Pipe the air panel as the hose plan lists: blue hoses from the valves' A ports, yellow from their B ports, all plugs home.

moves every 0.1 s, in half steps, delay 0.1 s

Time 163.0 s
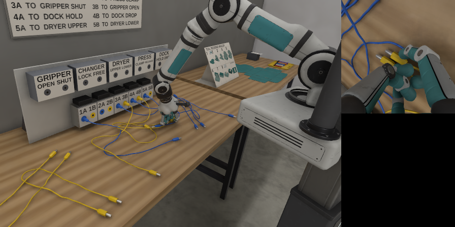C526 R516642525528586542412541476032t500529599i515495647m516522608r491513647l514505619e549504469

hold
Ri496502500r502497500
Ri484506492r511486491
Ri483506491r511485490
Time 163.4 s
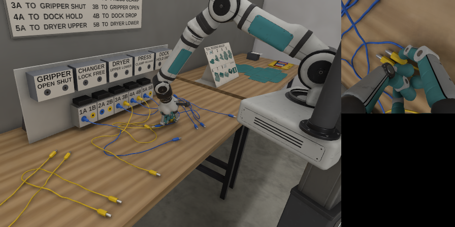C526 R516642525528586542412541476030t500529599i512496646m516522608r492510646l514505619e549504469

Ri482506487r512484487
Ri482508486r514486486
hold
Ri484510487
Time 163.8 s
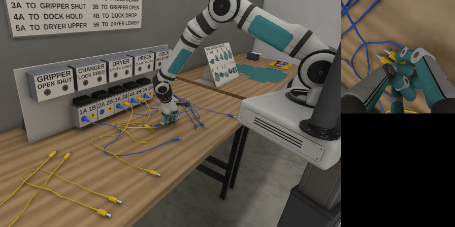C526 R516642525528586542412541476028t500529599i508494645m516522608r492505645l514505619e549504469

hold
hold
Ri482509486r515487486
hold
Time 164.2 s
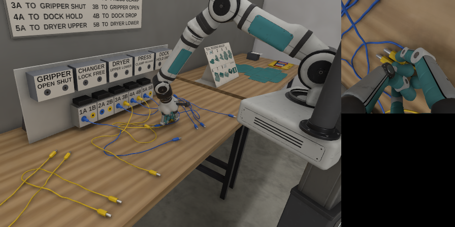C526 R516642525528586542412541476028t500528599i508494645m516522608r492505645l514505618e549504469

hold
hold
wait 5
R503494500
R503490500
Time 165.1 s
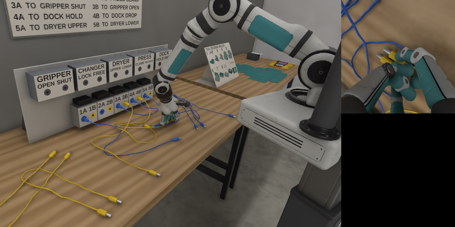C526 R516642525528586542412541476028t500528599i508494645m516522608r491505645l514505618e549504469

R506482500
R513474498
R528476495500498500500
R543486492
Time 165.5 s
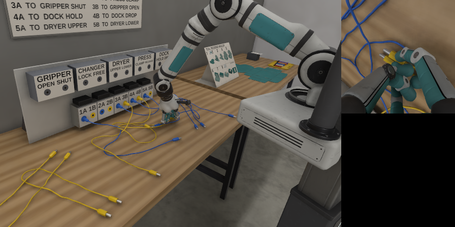C526 R517638525528586542412541475028t500529598i508494645m516522608r491505645l514505619e551499469

R546502492
R539516494500498500500
R521520497
R510518498
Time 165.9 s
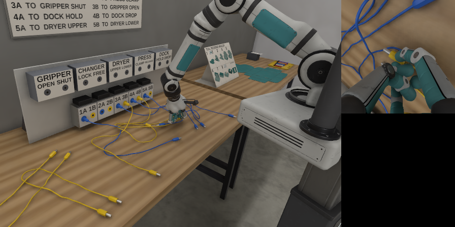C526 R526640523528586542413541474028t500529599i508494645m516522608r491505645l514505618e553498470

R504510498
hold
hold
Ri499502496r502500497
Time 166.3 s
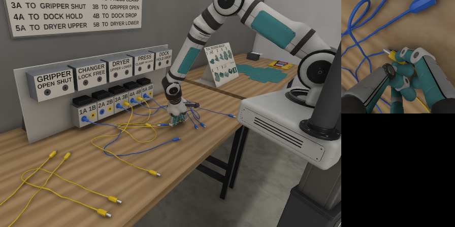C526 R526642523528586542413541474028t500529598i508494645m516522608r491505645l514505619e552499470

Ri510497500r494508500
hold
Ri509496500r494508500
Ri506499502r497506501
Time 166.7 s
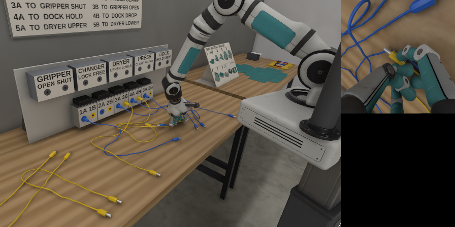C526 R526642523528586542413541474033t500529599i515492644m516522608r487511644l514505619e552499470

Ri502501502r501503502
Ri500503503r503502503
Rr503500502
hold
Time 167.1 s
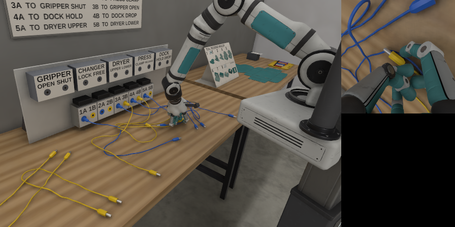C526 R526642523528586542413541474035t500529598i519493646m516522608r487516646l514505619e552499470

Rr502499500
hold
Rr501500500
hold
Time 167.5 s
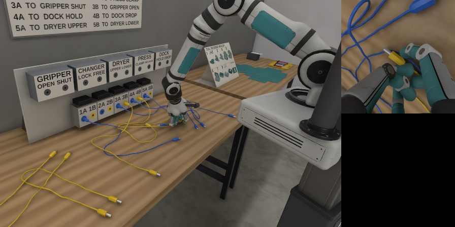C526 R526642523528586542413541474034t500529599i518494647m516522608r489515647l514505619e552499470

hold
Ri498501500r501498500
hold
Ri498501500
hold
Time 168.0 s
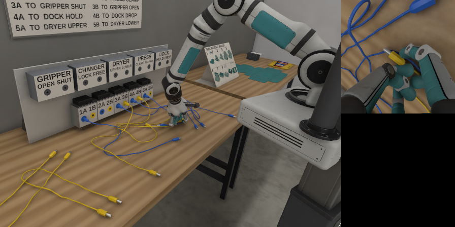C526 R526642523528586542413541474033t500529598i516495647m516522608r490513647l514505619e552499470

hold
hold
hold
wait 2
R503488500499504502500
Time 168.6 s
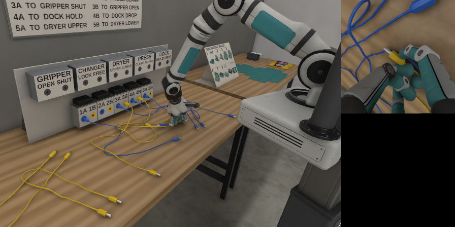C526 R526642523528586542413541474032t500529599i516495647m516522608r490513647l514505618e552499470

R500480500499510502500
R500476503500512500500
R499478504500512500500
R495486509500510500500
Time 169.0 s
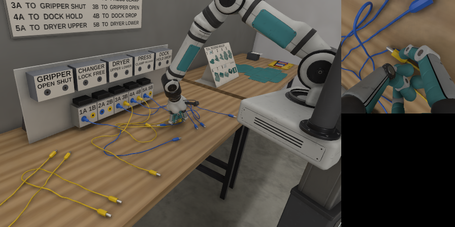C526 R526638524530587540411540480032t500529598i516495647m516522608r490513647l514505619e553497470

R493494515500510500500
R493500518500508500500
R493504518500506500500
R497510510
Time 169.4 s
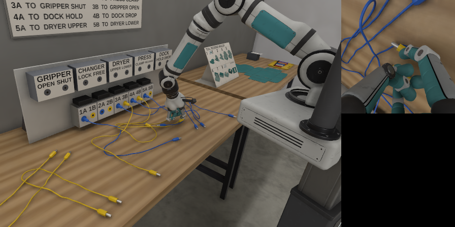C526 R524637527533587537410541486032t500529599i516495647m516522608r490513647l514505618e553500471

R500512503
R503508500
hold
hold
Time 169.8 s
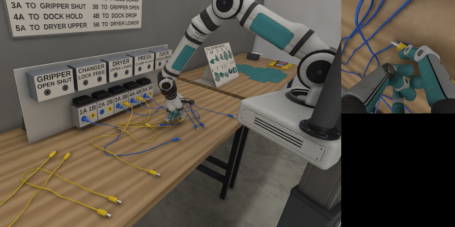C526 R523639528533587537410541486032t500529598i514495646m516522608r490513647l514505619e552502472

R504500498i502500501
R505500497i504500502
Ri505500503
Ri507500503
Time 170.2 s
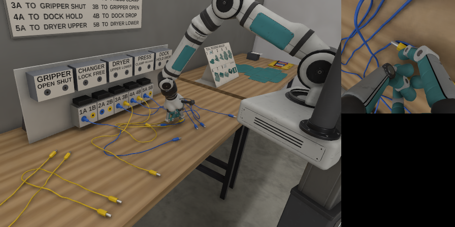C526 R524640527533587537410541486032t500529599i514495646m516522608r490513647l514505619e552501472

Ri508501503
Ri509501503
R504500498i509502503
Ri510503503
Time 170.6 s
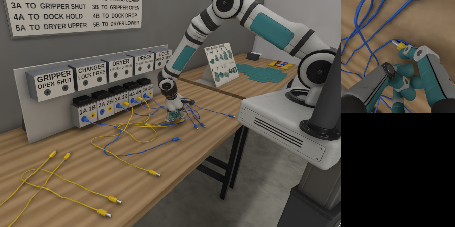C526 R524639527533587537410541486032t500529599i515494647m516522608r490513647l514505618e552501472

Ri509504503
R503498500i508505503
R503490500i508505502
R505486497i506504502
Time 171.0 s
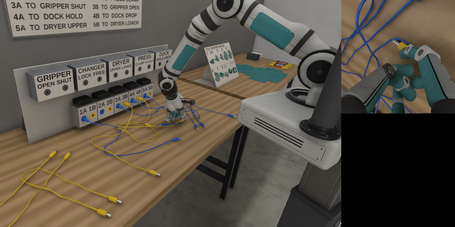C526 R524639527533587537410541486032t500529599i518496647m516522608r490513647l514505619e552500472

R513490488i502501501
R519500484i496497499
R515514489i493495498
R507522498i493495497
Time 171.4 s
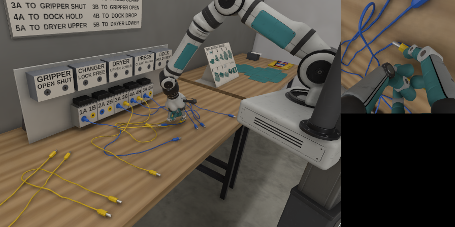C526 R526639525533587537410540486032t500528599i518496648m516522608r490513647l514505618e553499471

R503524500i496498499
R503518500i499500500
R501508498i501501500
R503502500
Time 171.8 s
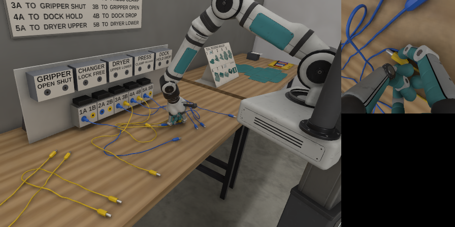C526 R527643525533587537410541486032t500529598i514493646m516522608r490512646l514505619e552502472

Rr501502501
Rr501503501
Ri487507495r501502501
Ri485507493r510488493
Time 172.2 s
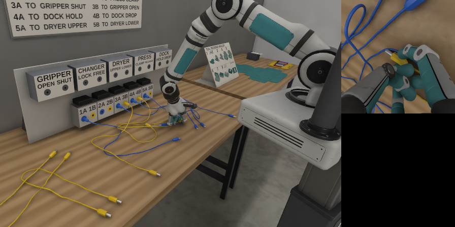C526 R527643525533587537410540486032t500529599i514493646m516522608r490512646l514505618e552502472

Ri485507492r511487491
Ri482509487
Ri483511486r511489492
Rr511490492
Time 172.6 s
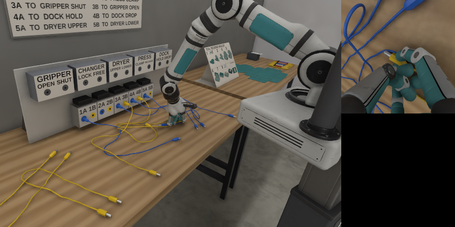C526 R526643525533587537410540486031t500529598i509494645m516522608r490510646l514505619e552502472

Ri484511487r512490492
Ri485510488
hold
hold
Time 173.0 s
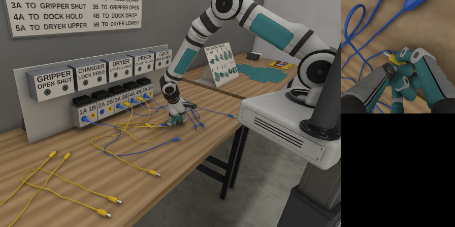C526 R527643525533587537410540486031t500529599i508494644m516522608r490510646l514505619e552502472

Ri487507491r511489493
Ri483509487r514485487
hold
hold
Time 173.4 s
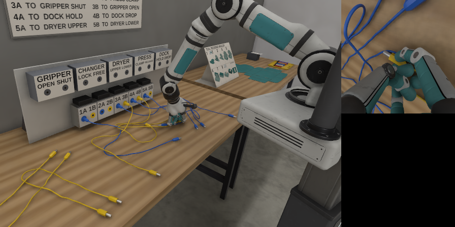C526 R527643525533587537410540486031t500529598i507493644m516522608r489509646l514505619e552502472

hold
Ri486511488
Ri487511489r514487489
hold
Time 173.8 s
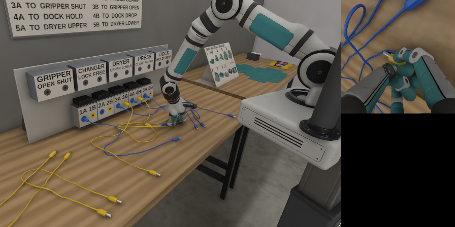C526 R527643525533587537410540486030t500529599i505493643m516522608r490508645l514505619e552502472

hold
R503496500
hold
R501494498
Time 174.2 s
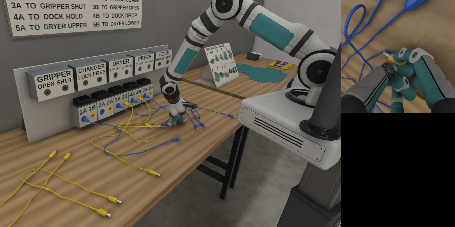C526 R527643525533587537410540486030t500529599i506493643m516522608r490508646l514505619e552502472

R501490498
R503476500
R503462500500498500500
R500444503502488504500
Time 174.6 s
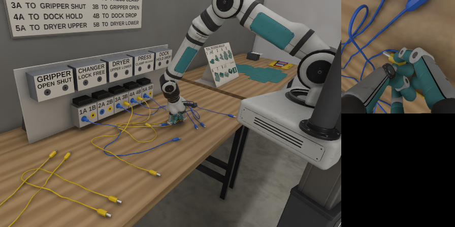C526 R527639525533587537410540486030t500529599i506493643m516522608r490508646l514505619e553498471

R500436506503478505500
R498444511502470507500
R494460513501468508500
R495478509502480507500
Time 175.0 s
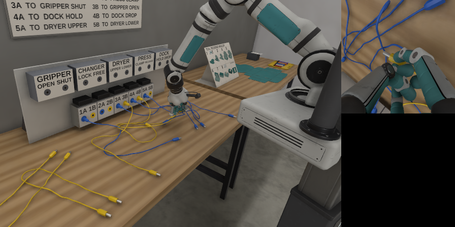C526 R525628527522587544412537470030t500528599i506493643m516522608r490508646l514505618e560487468

R500492503502492501500
hold
hold
hold
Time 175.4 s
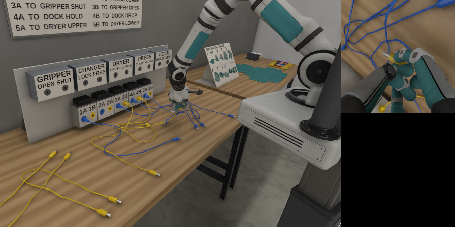C526 R525626528518587545413536465030t500529598i506493643m516522608r490508646l514505619e560486468

hold
hold
hold
R492488519501476508500
R479480540501450514500
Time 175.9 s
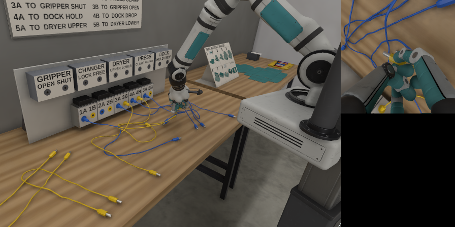C526 R523625529512588547415534459030t500528599i506493643m516522608r490508646l514505618e562485468

R472484558498434517500
R464492567497428519500
R468496559498436514500
R474498549499446510500
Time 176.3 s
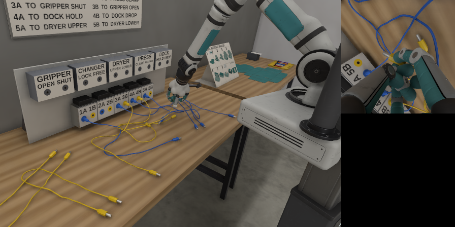C526 R514624544476588542446524420030t500529599i506493643m516522608r490508646l514505619e569484476

R474496546499450510500
R466498558499442510500
R456500576502430507500
R448506582505428504500
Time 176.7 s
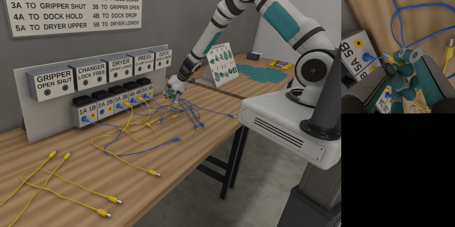C526 R506624555458586529480523405030t500529599i506493643m516522608r490508646l514505618e573491486

R445514579509432502500
R448522566508448499500
R457524547506476500500
R472518526
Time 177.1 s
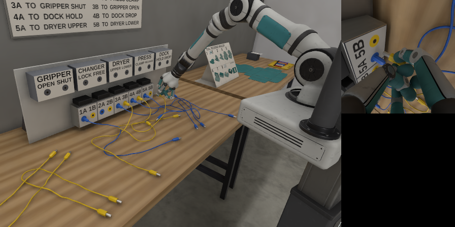C526 R495629569450585515516527405030t500529598i506493643m516522608r490508646l514505619e571508496

R488506508
R499498502500500503500
hold
hold
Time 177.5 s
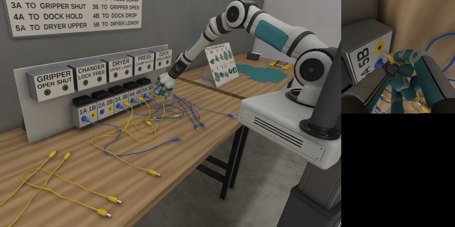C526 R493630570449585516516527405030t500529599i506493643m516522608r490508646l514505618e570511496

hold
hold
hold
hold
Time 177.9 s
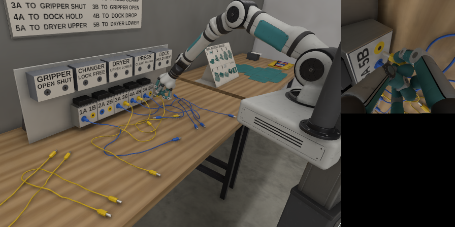C526 R493630570449585516516527405030t500529598i506493643m516522608r490508646l514505619e570511496

R497500503498502496500
R493500508495504493500
R492500509495504493500
R493498508
